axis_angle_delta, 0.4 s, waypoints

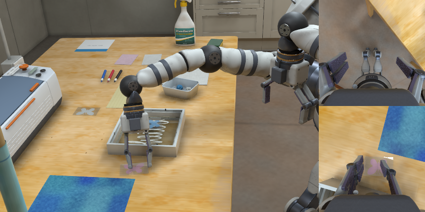R 634 -295 28, 22 39 -89, 87 -50 0, 46. L 344 -1 218, 0 0 -100, 0 -100 0, 120. Camera 1111 598 773, -47 -74 -48, -82 57 -8

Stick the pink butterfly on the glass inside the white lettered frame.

right position: -0.6 0.4 0.2; rotation: 0.26 0.96 -0.03 0.7; gripper: 2.6
left position: 0.0 0.0 0.0
